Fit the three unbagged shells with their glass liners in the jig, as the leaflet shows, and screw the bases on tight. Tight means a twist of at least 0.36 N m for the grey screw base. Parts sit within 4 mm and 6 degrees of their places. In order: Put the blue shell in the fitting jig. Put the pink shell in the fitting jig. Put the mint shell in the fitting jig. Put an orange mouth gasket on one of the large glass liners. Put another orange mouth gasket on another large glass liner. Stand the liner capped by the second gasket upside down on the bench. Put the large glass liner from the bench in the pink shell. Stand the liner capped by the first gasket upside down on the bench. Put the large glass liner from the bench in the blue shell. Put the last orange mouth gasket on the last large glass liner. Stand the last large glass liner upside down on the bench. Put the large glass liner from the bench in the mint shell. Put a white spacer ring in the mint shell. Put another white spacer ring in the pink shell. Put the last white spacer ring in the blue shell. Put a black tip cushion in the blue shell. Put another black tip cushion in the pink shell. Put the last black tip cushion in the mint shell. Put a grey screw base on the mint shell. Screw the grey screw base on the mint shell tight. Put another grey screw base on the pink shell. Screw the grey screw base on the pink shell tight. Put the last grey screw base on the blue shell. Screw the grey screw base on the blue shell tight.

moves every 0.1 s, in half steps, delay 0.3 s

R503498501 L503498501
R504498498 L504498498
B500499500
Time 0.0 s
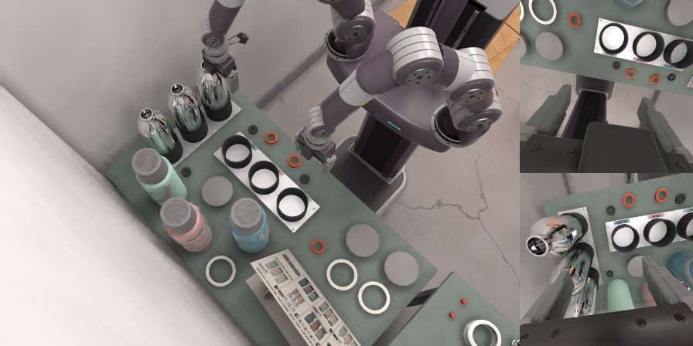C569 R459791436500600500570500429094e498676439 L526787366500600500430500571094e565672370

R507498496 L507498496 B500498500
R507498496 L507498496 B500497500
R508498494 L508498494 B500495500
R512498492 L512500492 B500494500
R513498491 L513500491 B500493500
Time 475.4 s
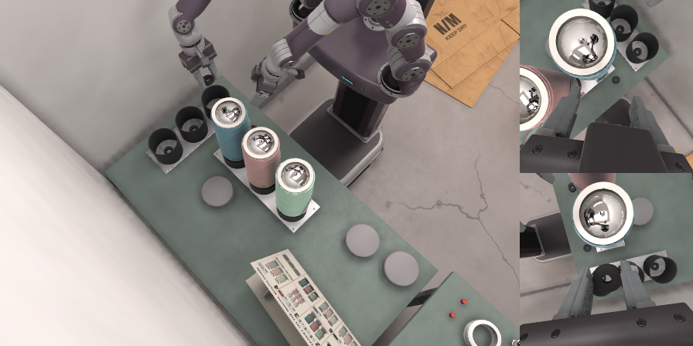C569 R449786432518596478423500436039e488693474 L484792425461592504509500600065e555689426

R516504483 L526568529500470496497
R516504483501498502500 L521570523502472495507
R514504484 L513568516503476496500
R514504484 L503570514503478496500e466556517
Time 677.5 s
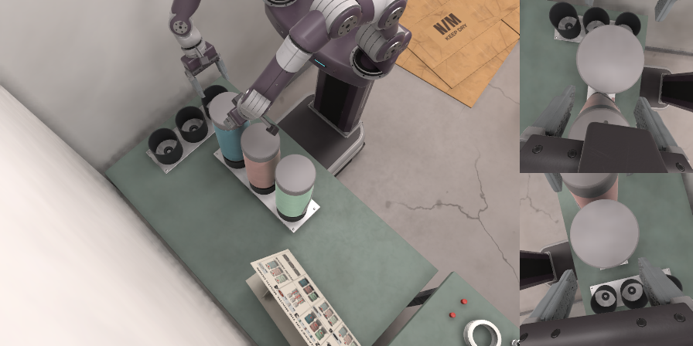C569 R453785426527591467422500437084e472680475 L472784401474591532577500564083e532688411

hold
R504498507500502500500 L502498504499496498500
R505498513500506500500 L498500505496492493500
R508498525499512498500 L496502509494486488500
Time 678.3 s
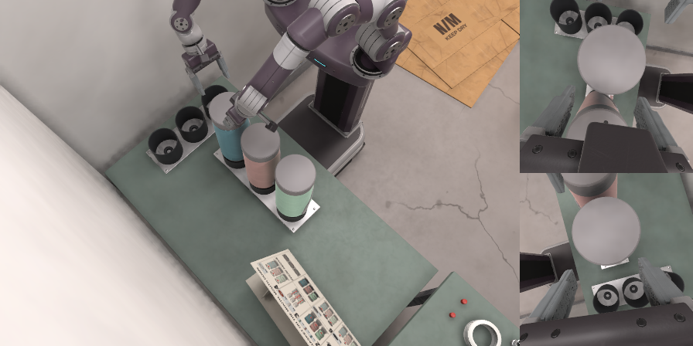C569 R453785428526590466420500439084e473679477 L472784401476592530574498567083e531687412

R513498538497520499500 L487506518490470485500
R513498538497520499500 L489510519490468485500
R514496540499520498500 L489510519491468487500
R514494540499518498500 L488514520491468487500
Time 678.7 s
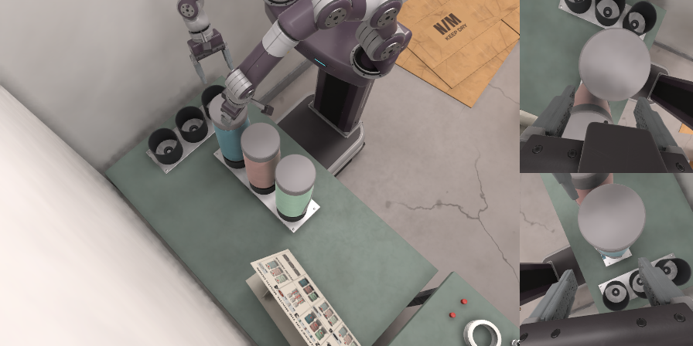C569 R456784437521590461412500453084e476676484 L469786405486597518557494582083e527687417

R513494538500518500500 L486516521490468489500
R514496536500518500500 L487518518491468491500
R513496534500518500500 L489518519492468493500
R511498526499514498500 L494514514495476494500
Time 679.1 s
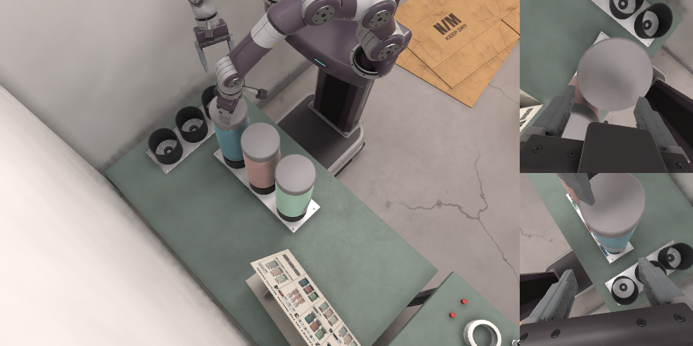C569 R458784445516589457406500465084e481674490 L466788408492599509538494592083e522689421

R507498519500508500500 L497508511496484497500
R505500509 L498504505497492499500
hold
hold
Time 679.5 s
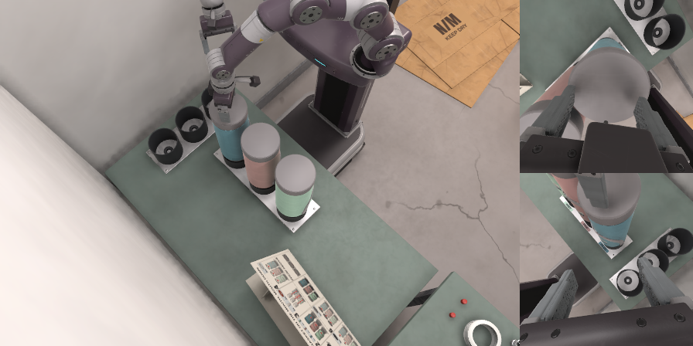C569 R460783453510588454402500479084e486672495 L463792413499600501514499599083e517693424

R502498499500500500500
R503498501
hold
L504498500
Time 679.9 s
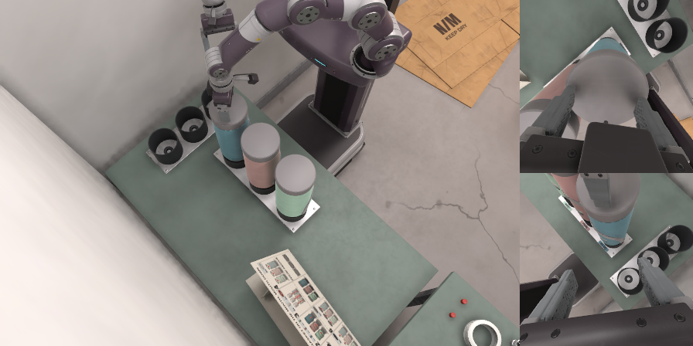C569 R460783454509588454402500480084e486672495 L462793413500600500510500599083e516693425

L507498501
hold
hold
hold
L502498499500480500500
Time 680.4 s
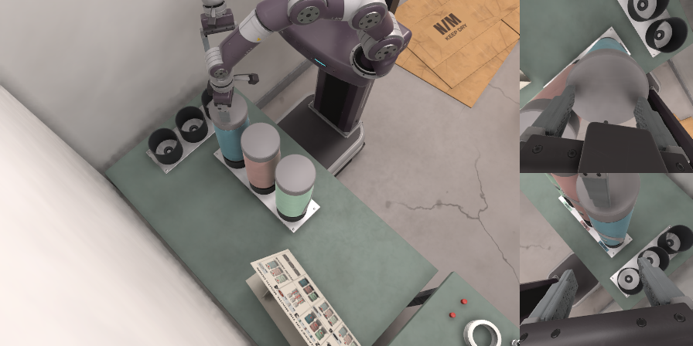C569 R460783454509588454402500480084e486672495 L462793413500600500510500599083e516693425

L502498499500458500500
L503498501500436500500
L503498501500416500500
L503498501501408502500
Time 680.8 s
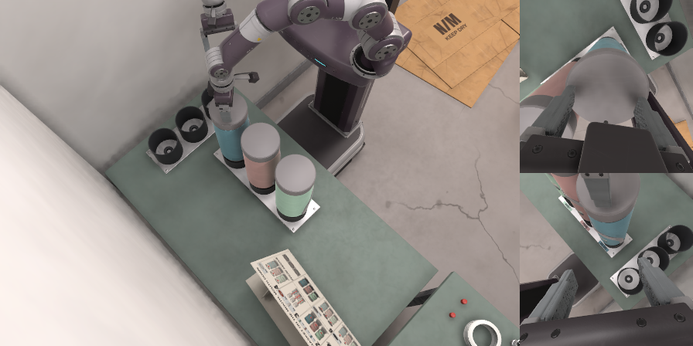C569 R460783454509588454402500480084e486672495 L463793413500600500500500600083e516693425

L503498501501408502500
L503498501502406499500
L503498501502406499500
L503498501500408500500
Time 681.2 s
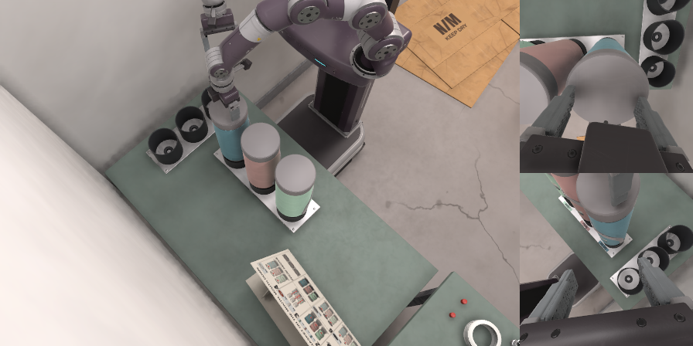C569 R460783454509588454402500480084e486672495 L462793413499600500442500581083e516693425

L503498501500408500500
L503498501500408500500
L503498501501406502500
L503498501501406502500
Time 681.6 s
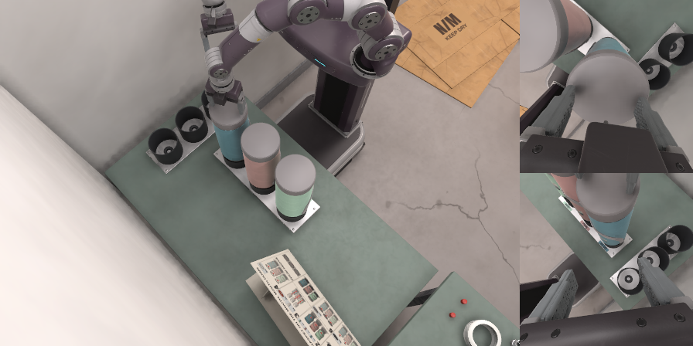C569 R460783454509588454402500480084e486672495 L463793413500600500403500525083e516693425

L504498500500408500500
L503498501500408500500
L503498501500406500500
L503496501500406500500
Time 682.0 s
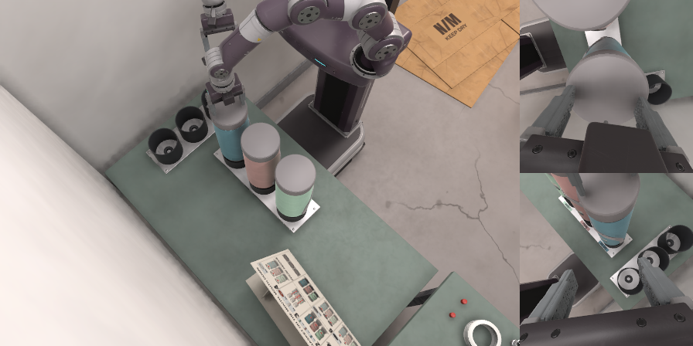C569 R460783454509588454402500480084e486672495 L463793413499600501410500456083e516693425

L503496501500410500500
L503498501500428500500
L502498499500448500500
L502498499500472500500
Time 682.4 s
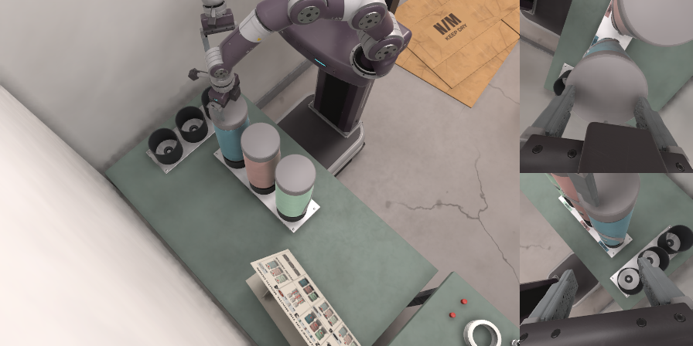C569 R460783454509588454402500480084e486672495 L463793414500600500460500409083e516693425

hold
hold
L503502501
L503506501498500501500
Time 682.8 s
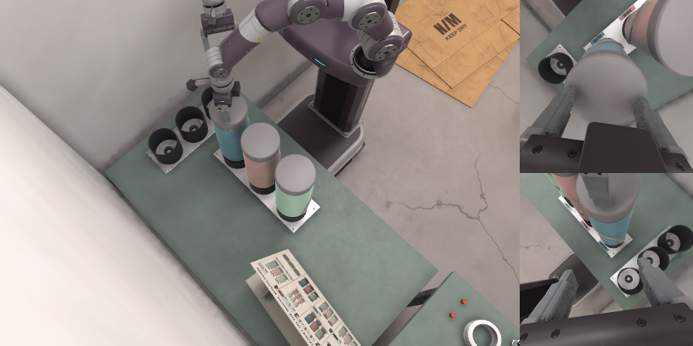C569 R460783454509588454402500480084e486672495 L463793413500600500492500400083e516693425

L501508502
L501508502
L502508499
L502506499
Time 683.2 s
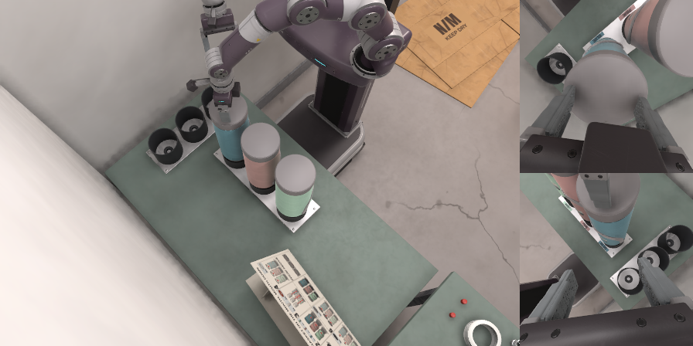C569 R460783454509588454402500480084e486672495 L462794413500600500491500400083e516693425

L503504501
L503506501
L502508499
L502510499
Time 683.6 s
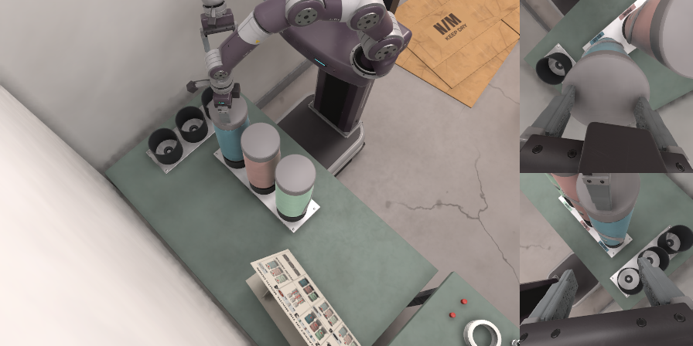C569 R460783454509588454402500480084e486672495 L462795414500600500491500400083e515694425

hold
hold
L503512501500510500500
L503514501500526500500
L503516501500544500500
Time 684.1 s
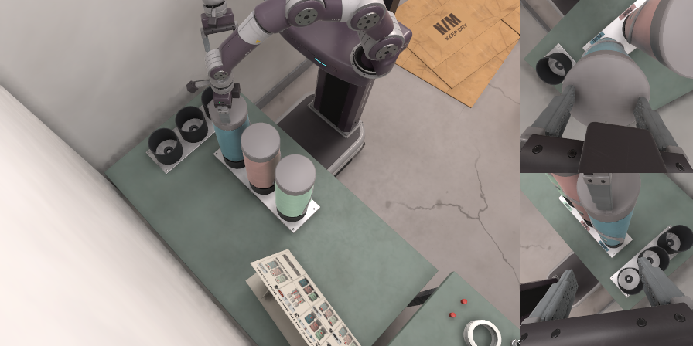C569 R460783454509588454402500480084e486672495 L462795414500600500491500400083e515695425

L503516501500564500500
L502516499500578500500
L502518499500580500500
L504518500500580500500
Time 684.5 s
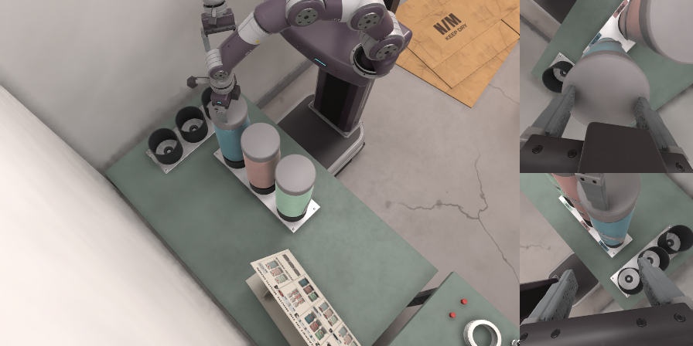C569 R461783454509588454402500480084e486672495 L462795414500600500468500405083e515695425

L504518500500582500500
L503516501500580500500
L503516501500580500500
L504518500500582500500
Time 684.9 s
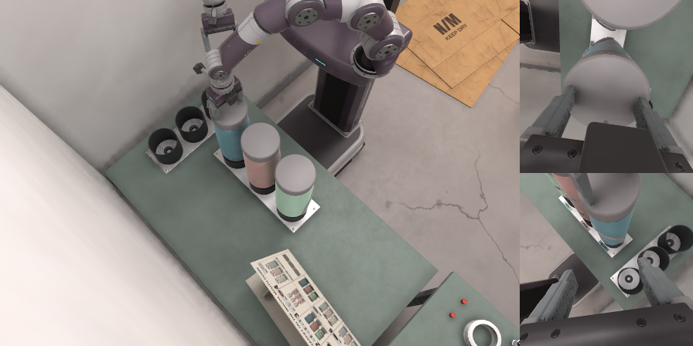C569 R461783454509588454402500480084e486672495 L462796414500600500420500440083e515695425

L504518498500580500500
L504518500500580500500
L504518500500582500500
L504518500500580500500
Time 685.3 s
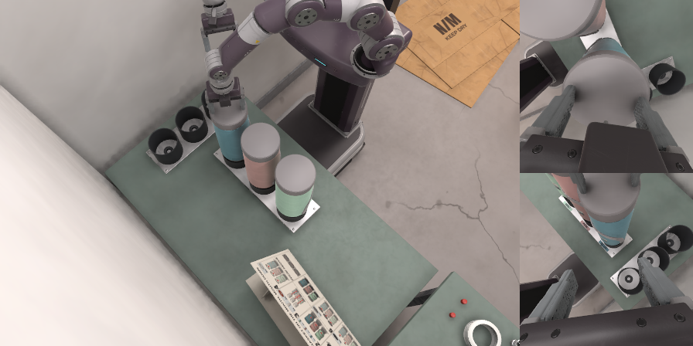C569 R461783454509588454402500480084e486672495 L462796413500600500400500495084e515695425

L504518500500580500500
L504518500500580500500
L504516498500580500500
L504518498500580500500
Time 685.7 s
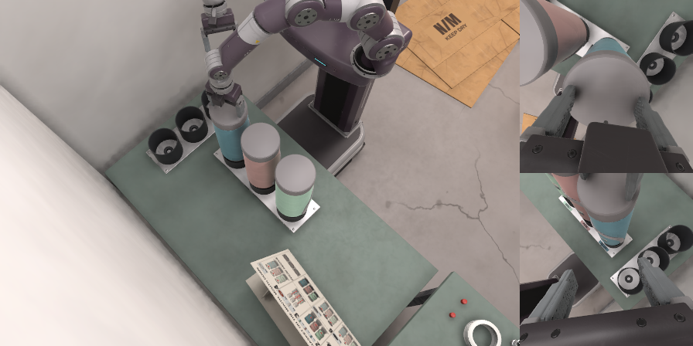C569 R460783454509588454402500480084e486672495 L462796414500600500415500553084e515695425

L504518500500580500500
L504518500500582500500
L504518498500580500500
L504518498500580500500
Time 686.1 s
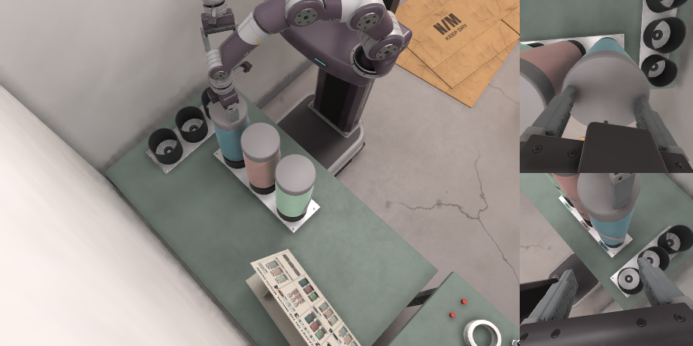C569 R460783454509588454402500480084e486672495 L462796414500600500459500591084e515695424

L504518498500580500500
L504518498500580500500
L504518498500580500500
L504518498498582501500
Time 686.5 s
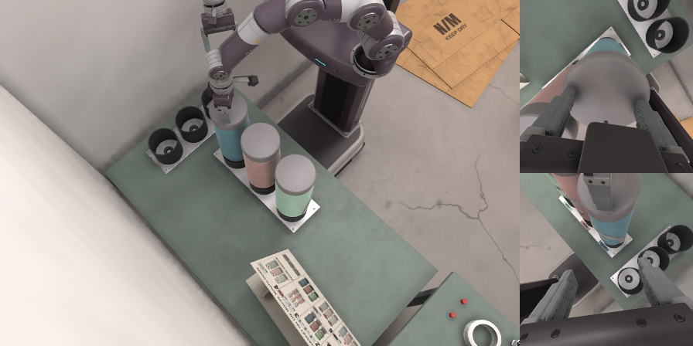C569 R461783454509588454402500480084e486672495 L462796414500600500518500598084e515695424

L504518498498582501500
L502518499500580500500
L502518499500580500500
L504518500498580501500
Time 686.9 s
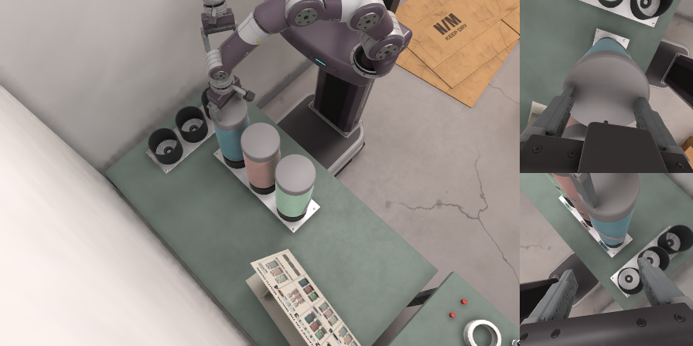C569 R461783454509588454402500480084e486672495 L462796414500600500570500571084e515695424

L504518498498580501500
L502518499500580500500
L502518499500582500500
L504518498498582501500
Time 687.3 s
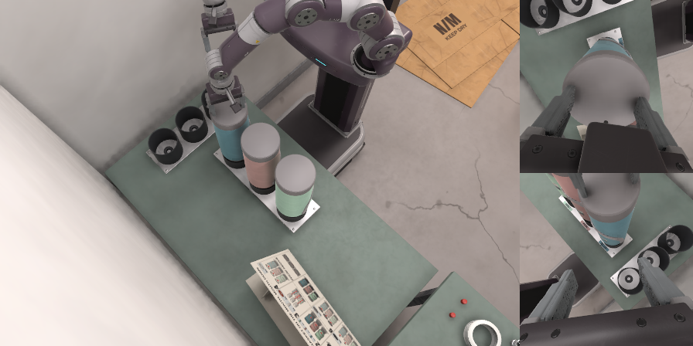C569 R461783454509588454402500480084e486672495 L462796414500600500598500520084e515695425

L504518498500580500500
L502518499500580500500
L502520499500580500500
L503518501500572500500
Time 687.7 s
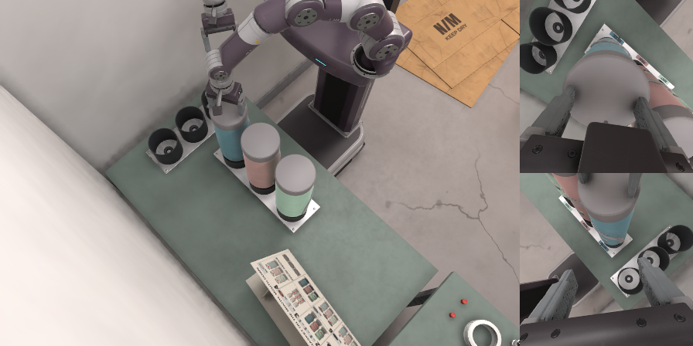C569 R461783454509588454402500480084e486672495 L462796414500600500592500460084e514695425

L504518500500556500500
L502518499500536500500
L502518499500516500500
hold
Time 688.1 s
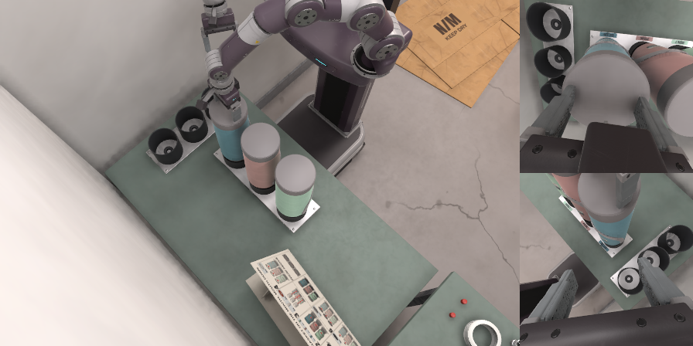C569 R461783454509588454402500480084e486672495 L462796414500600500558500419084e514695424

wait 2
L503510501
L503502501
L502496499
L503490501
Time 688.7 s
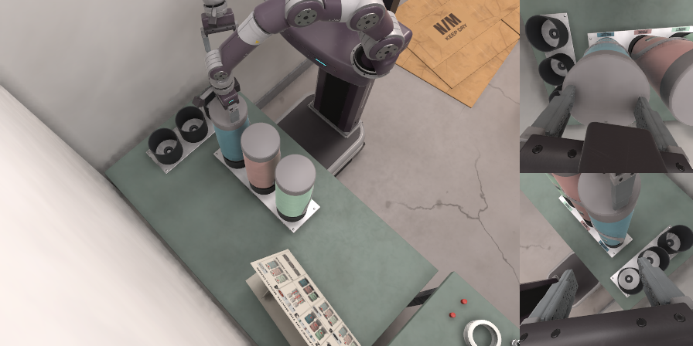C569 R461783454509588454402500480084e486672495 L462796414500600500548500413084e514695424

L503486501
L504490500500496500500
L504494500500478500500
L503498501500456500500
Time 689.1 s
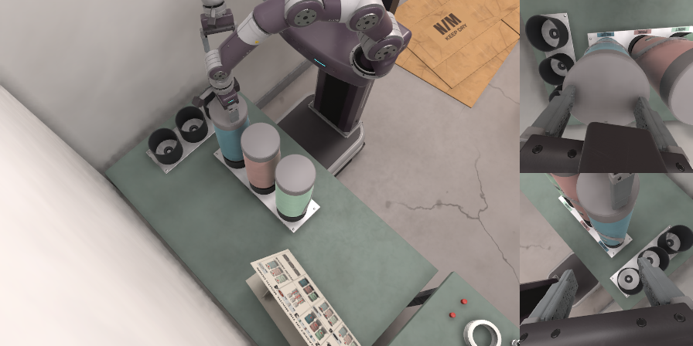C569 R460783454509588454402500480084e486672495 L462795414500600500548500413083e515694425

L503500501500430500500
L504500500500408500500
L504498500500398500500
L503498501498398501500
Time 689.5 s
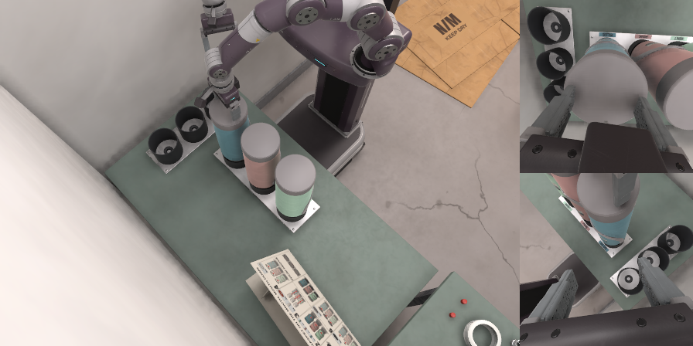C569 R460783454509588454402500480084e486672495 L462794414500600500562500422083e515694425

L502498499498398501500
L502498499501398502500
L503500501501396502500
L504500500500398500500
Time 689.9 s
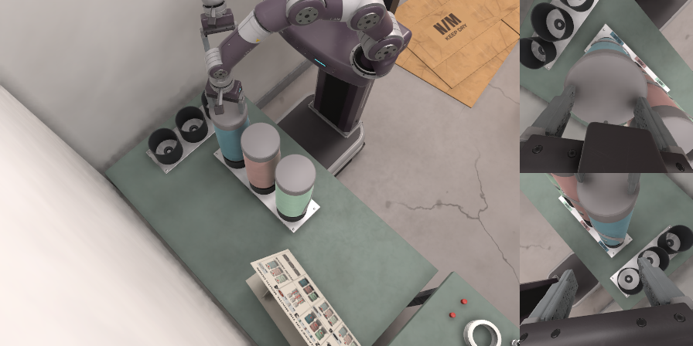C569 R460783454509588454402500480084e486672495 L462794414500600500599500483083e516694425

L503500501500398500500
L503498501500398500500
L503498501500396500500
L502498499501396502500
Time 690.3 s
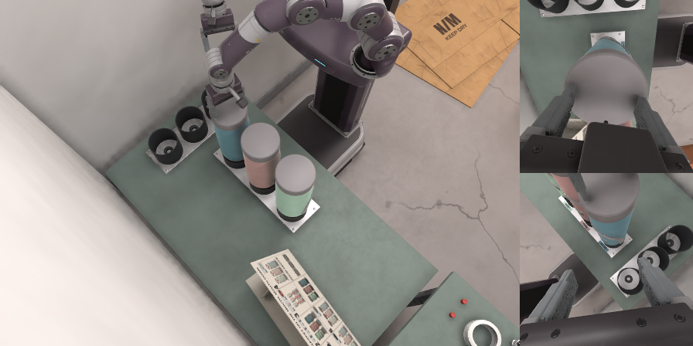C569 R460783454509588454402500480084e486672495 L462794413500600500582500557083e516693425

L502498499501398502500
L503498501500398500500
L503498501500398500500
L503500501501398502500
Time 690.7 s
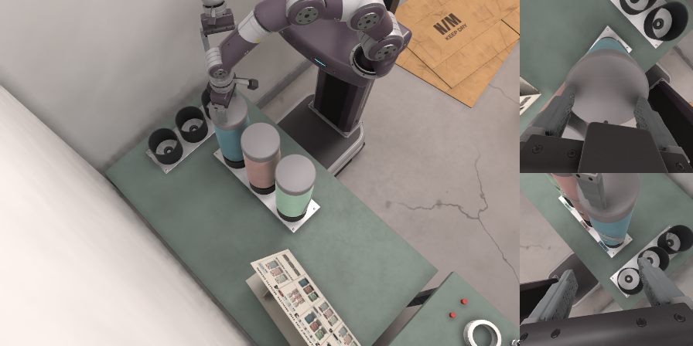C569 R460783454509588454402500480084e486672495 L462794413500600499519501598083e516694425

L503500501501398502500
L503498501501398502500
L503498501500398500500
L503500501502396499500
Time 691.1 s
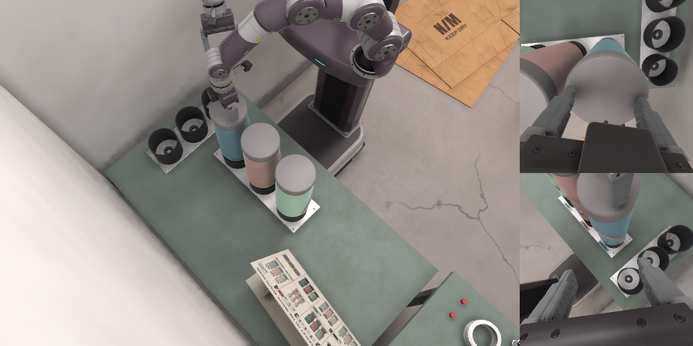C569 R460783454509588454402500480084e486672495 L462794413500600499445500584083e516694425

L503500501501396502500
L504498500501398502500
L504498500500398500500
L503498501500398500500
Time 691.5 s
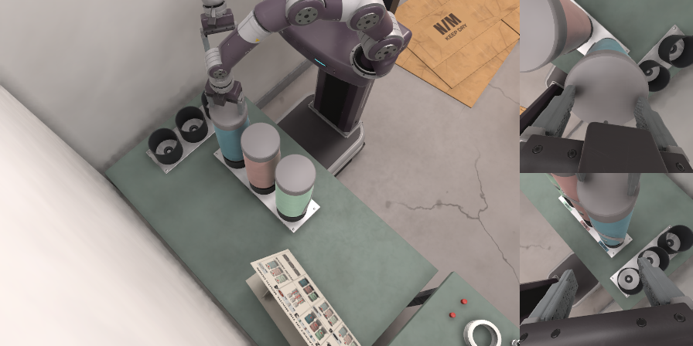C569 R460783454509588454402500480084e486672495 L462794413500600500402500522083e515694425

L501498502500398500500
L503498501501400502500
L503498501501420502500
L503498501500442500500
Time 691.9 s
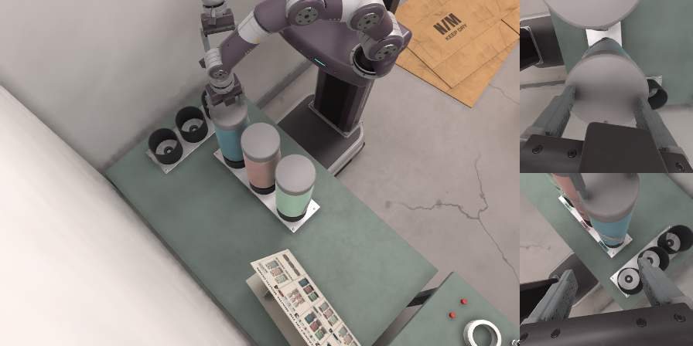C569 R460783454509588454402500480084e486672495 L462795413500600500415500448083e515694425

L503502501500468500500
L503508501
L504510500
L503508501
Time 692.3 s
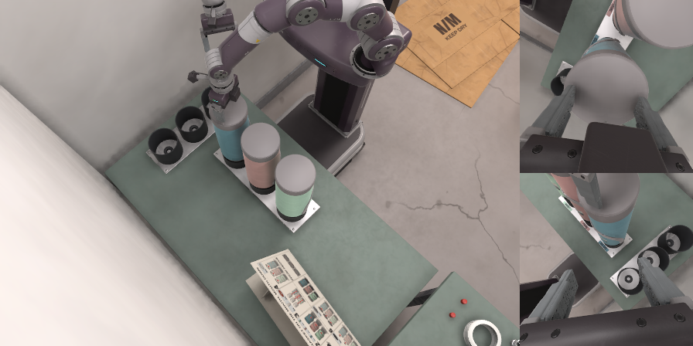C569 R460783454509588454402500480084e486672495 L462794414500600500460500408083e515694425

L503506501
L503508501
hold
hold
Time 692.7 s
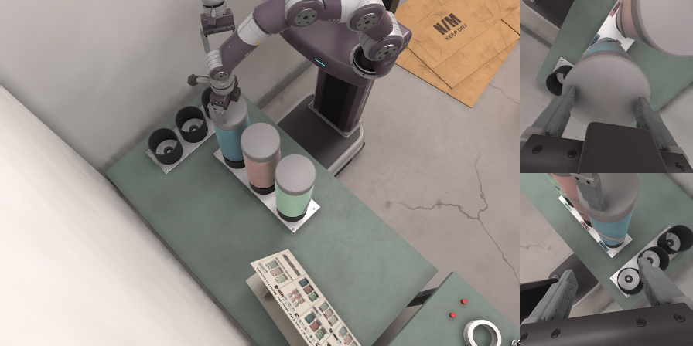C569 R460783454509588454402500480084e486672495 L462796414500600500464500407083e515695425

L503508501500504500500
L504514500500518500500
L504516500500534500500
L503520501500556500500
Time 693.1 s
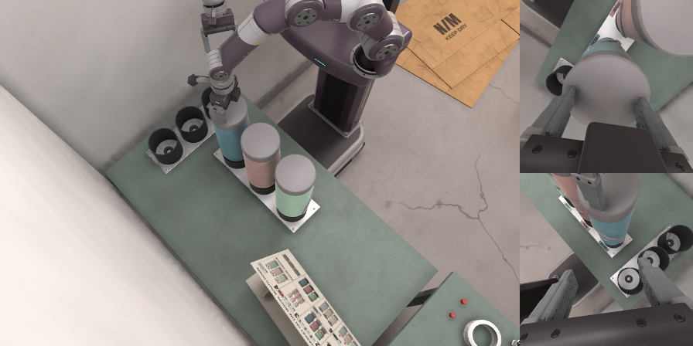C569 R460783454509588454402500480084e486672495 L462796414500600500464500407083e515695425

L503520501500572500500
L504522500500580500500
L504522498500580500500
L503522501500580500500
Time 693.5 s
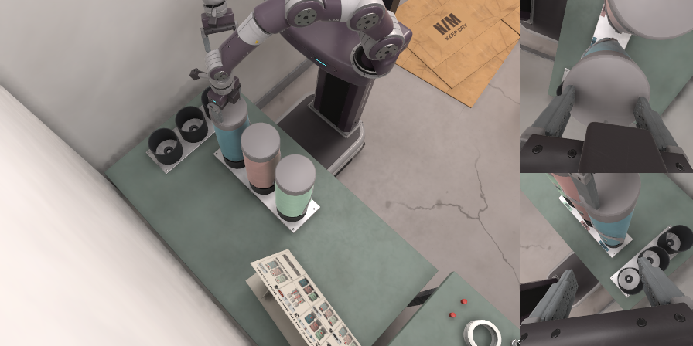C569 R461783454509588454402500480084e486672495 L462796414500600500437500422083e514695424

L504520500500580500500
L504522500500582500500
L503522501500580500500
L504520500500580500500
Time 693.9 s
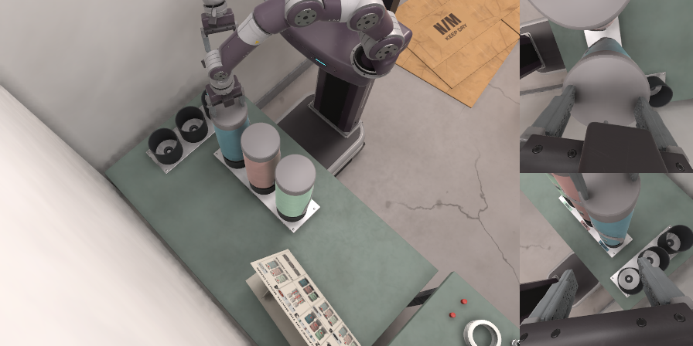C569 R461783454509588454402500480084e486672495 L462796414500600500405500470083e514695424

L504522500500582500500
L504522500500582500500
L504522500500580500500
L504520500500580500500
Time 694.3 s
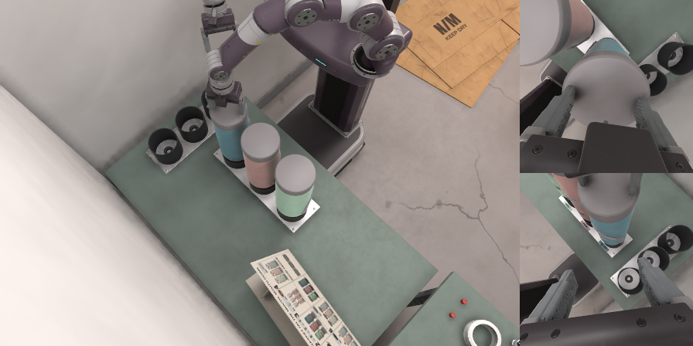C569 R461783454509588454402500480084e486672495 L462796413500600500404500529083e514695424

L504522500500582500500
L504522500500580500500
L504522500500580500500
L504522500500580500500
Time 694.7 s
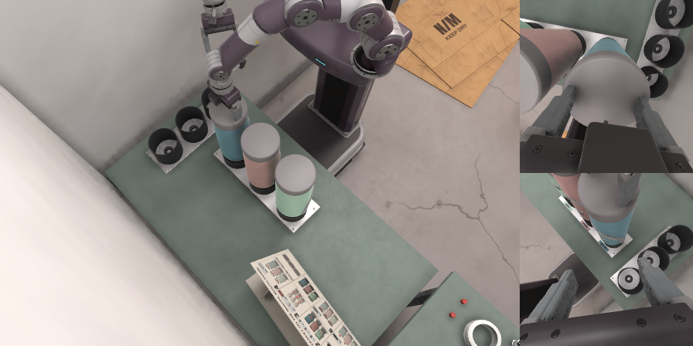C569 R461783454509588454402500480084e486672495 L462796413500600500437500578083e514695424

L504522500500580500500
L504522500500582500500
L504520500500580500500
L504522500500580500500
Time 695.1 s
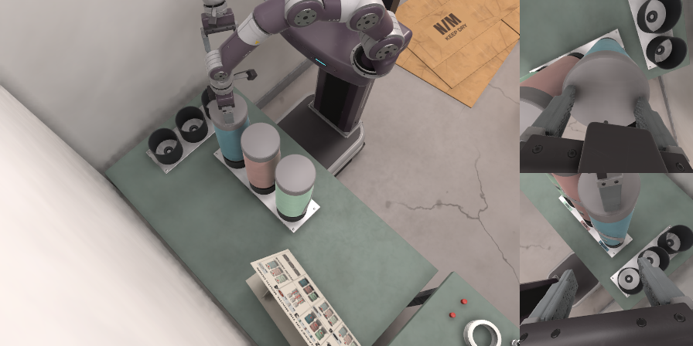C569 R461783454509588454402500480084e486672495 L462796414500600500492500600083e514695424

L504522500500578500500
L504522500500564500500
L504522500500546500500
L504522498500526500500
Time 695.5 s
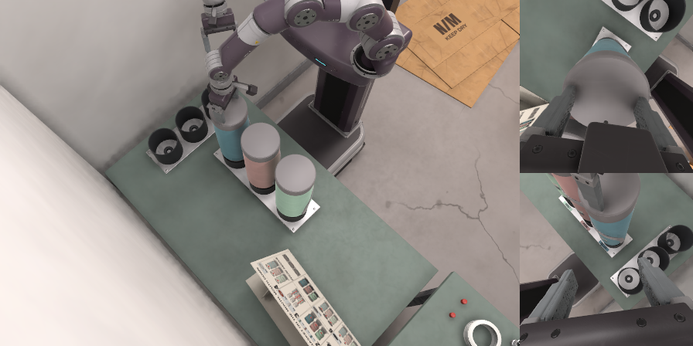C569 R461783454509588454402500480084e486672495 L462797414500600500549500587083e514695424

hold
hold
hold
L504528500
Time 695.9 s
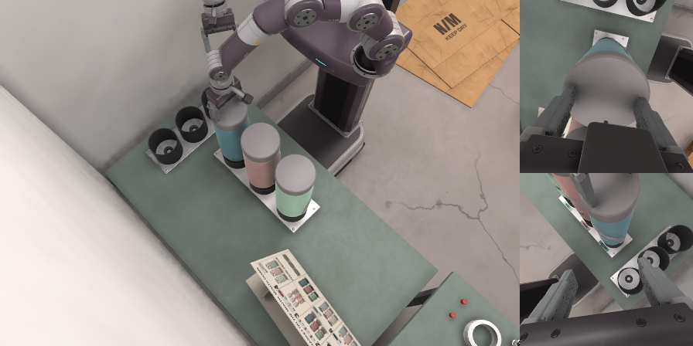C569 R461783454509588454402500480084e486672495 L462797414500600500572500570083e514695424

L504532500500502500500
L504534498500508500500
L504534498500516500500
L504532498500518500500
L504532498500520500500
L505532497500520500500
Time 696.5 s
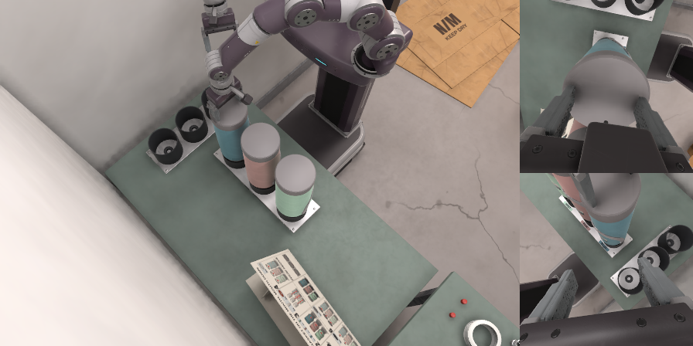C569 R461783455509588454402500480084e486672495 L462797414500600500574500567083e514696424

L506532499500520500500
L504532500500520500500
L504532498500520500500
L504532498500520500500
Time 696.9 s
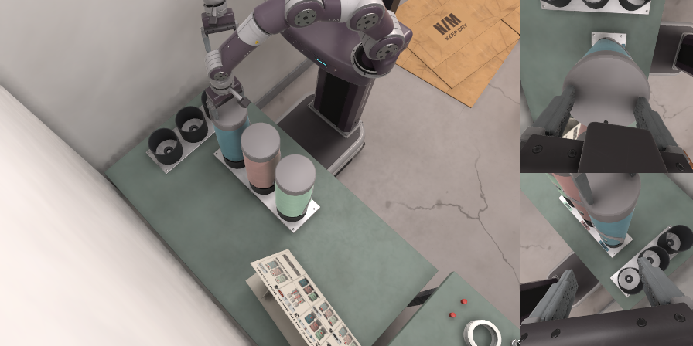C569 R461783455509588454402500480084e486672495 L462797414500600500583500556083e514695424

L504532498500522500500
R498500496 L504532498500522500500
L504532498500520500500
L504532498500520500500
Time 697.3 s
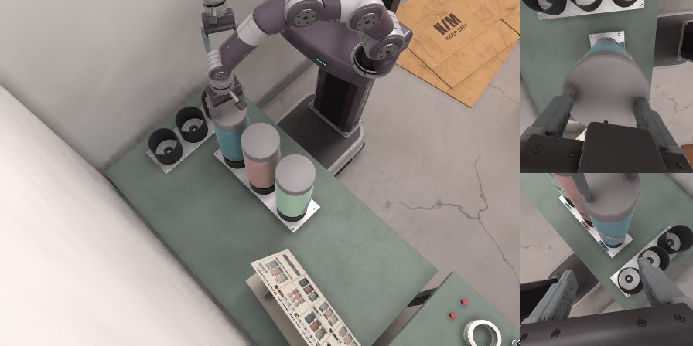C569 R461783455509588454402500480084e486672495 L462797414500600500590500544083e514696424

L504532498500522500500
L504532498500522500500
L504532498500520500500
L504532498500520500500
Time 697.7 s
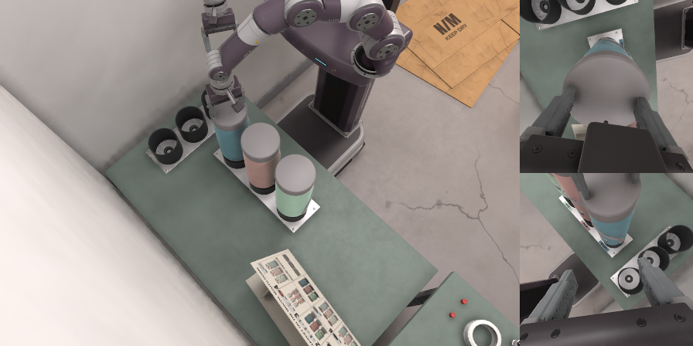C569 R461783454509588454402500480084e486672495 L462797414500600500595500531083e514696424

L504532498500520500500
L504532498500518500500
L504532498500512500500
L504532498500510500500
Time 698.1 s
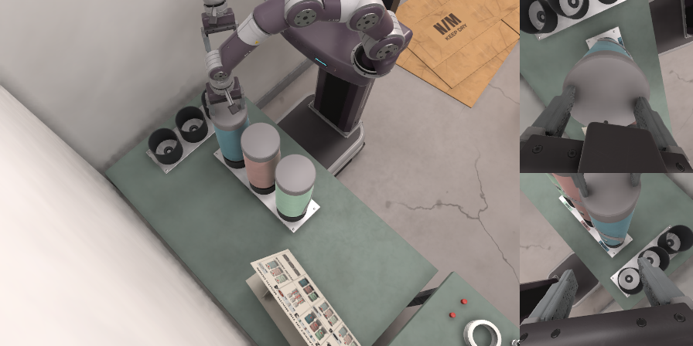C569 R461783454509588454402500480084e486672495 L462797414500600500598500519083e514696424

L504532498500508500500
L504532498500508500500
L504532498500510500500
L504532498500516500500
